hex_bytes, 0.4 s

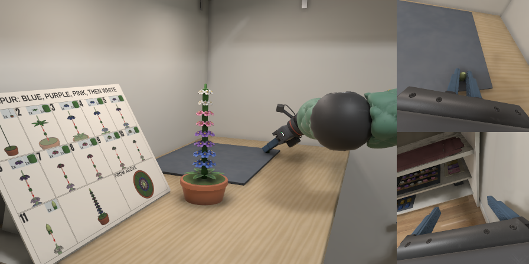R 703 517 1229, -74 54 40, 47 0 88, 110. L 249 294 1310, -60 64 48, 62 0 78, 15. Base. Camera 1082, 0 18 98, 100 -1 0

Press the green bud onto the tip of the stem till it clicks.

8008008008008008000009F978760E800800800FF1800800800
